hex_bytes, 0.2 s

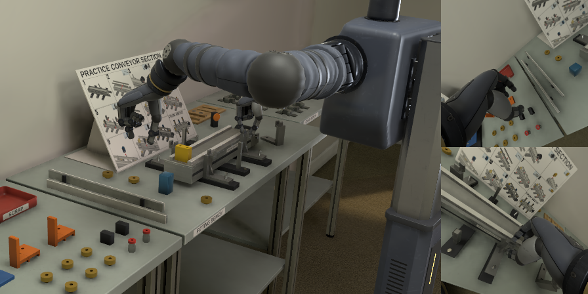R 121 589 1834, -1 100 0, -88 -1 47, 9, tips 15 30 124, 15 61 125, 7 45 63, -10 43 56, -22 41 51. L -143 463 1345, 0 100 0, 86 0 -50, 22, tips 15 -21 124, 15 -72 125, 6 -44 74, -10 -40 66, -22 -39 60. Base. Camera 684, 2 33 94, 100 -7 0

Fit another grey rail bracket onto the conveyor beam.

800800800800800800FFF7F97628317EE8A2835800800800800800800800800800800800800800800800C61800800800800800800800800800800800800800800800800800800
